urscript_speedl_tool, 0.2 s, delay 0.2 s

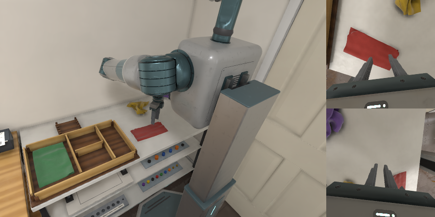R 153 734 1245, 3 97 -26, 28 -26 -92, 22. L 37 782 1002, 0 100 -1, 40 1 92, 58. Base. Camera 855, 7 56 83, 99 -12 0

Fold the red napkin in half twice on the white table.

speedl(in_tool([0.000, 0.000, 0.000, 0.00, 0.00, 0.00]), a=5) # right
rq_move(211) # right
speedl(in_tool([-0.032, 0.054, 0.052, 0.01, 0.00, 0.66]), a=5) # left
rq_move(133) # left
set_base([0.000, 0.000, 0.00])
